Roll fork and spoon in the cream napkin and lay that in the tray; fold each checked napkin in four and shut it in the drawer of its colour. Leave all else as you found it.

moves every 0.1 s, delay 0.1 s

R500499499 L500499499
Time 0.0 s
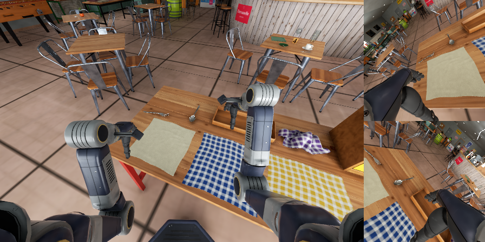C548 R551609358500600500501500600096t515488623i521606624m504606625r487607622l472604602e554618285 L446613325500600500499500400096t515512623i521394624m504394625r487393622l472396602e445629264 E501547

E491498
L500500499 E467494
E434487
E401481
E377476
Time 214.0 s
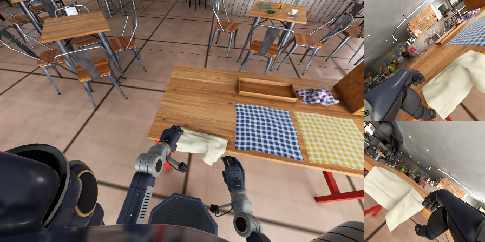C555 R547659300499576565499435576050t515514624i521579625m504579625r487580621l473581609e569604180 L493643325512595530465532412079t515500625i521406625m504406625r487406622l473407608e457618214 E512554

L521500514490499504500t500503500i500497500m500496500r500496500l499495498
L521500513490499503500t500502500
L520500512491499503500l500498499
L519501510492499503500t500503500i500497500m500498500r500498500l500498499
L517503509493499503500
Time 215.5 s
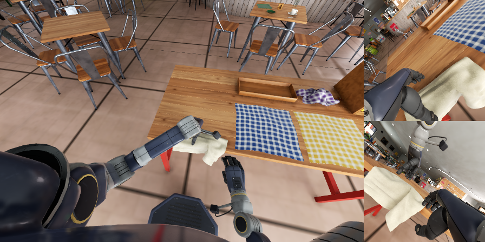C555 R547659299499576565499435576050t515514624i521579625m504579625r487580621l473581609e570604180 L515650337499600497467497406096t515509624i521397625m503397625r487397622l472398604e439624282 E512554

L499518499
L499517499
L500513498
L500509499
L499504499
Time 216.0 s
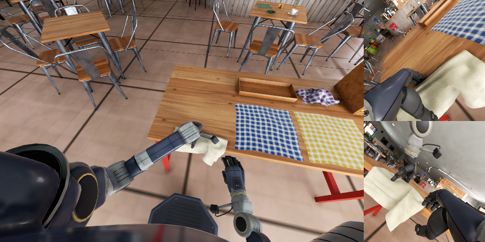C555 R547659299499576565499435576050t515514624i521579625m504579625r487580621l473581609e570604180 L515658337499600497467497406096t515509624i521397625m504397625r487397622l472398604e439625278 E512554

L499501499
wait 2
L500501500t500497501i500502500m500501500r500503499l500502501
L500501501t500491502m500502500r500506499l500503502
L500501502t501480503i499507502m500505501l500503502
L500501503t501478502i499508502m500506501r500503500
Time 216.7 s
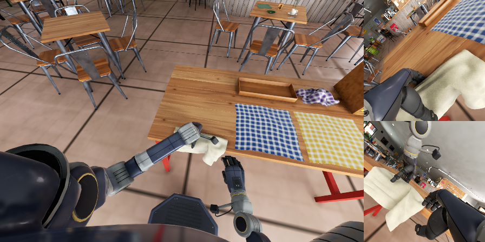C555 R547659300499576565499435576050t515514624i521579625m504579625r487580621l473581609e570604180 L515659338499600498467498406090t515504625i521399625m504399625r487401621l472401605e439625278 E512554

L500501503t501474500i499513503m500508501r500502500l500502501
L501501502t501481498m500507500
L501501502t501484497i500510500m500508500r500503500l500503501
L501502502t501486496i500510500m500512500r500505500l501504502
L500502502t500497498i501506499m500508500
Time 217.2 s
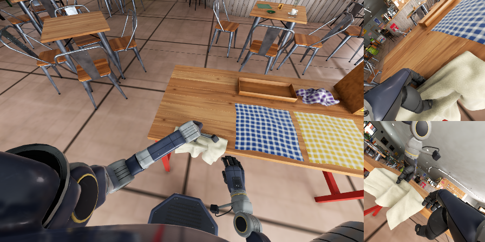C555 R547659300499576565499435576050t515514624i521579625m504579625r487580621l473581609e570604180 L516658340500600498467498406048t516473624i520411628m504409625r487405621l472405607e439624280 E512554

L500502502t499511500i501505498r500507500l500505502
L500502502t498522502i501502498r500507500l500506502
L501502502t499516501i500505498m500503500r500509500l500508501
L501502503
L501502503t500498500m500504500
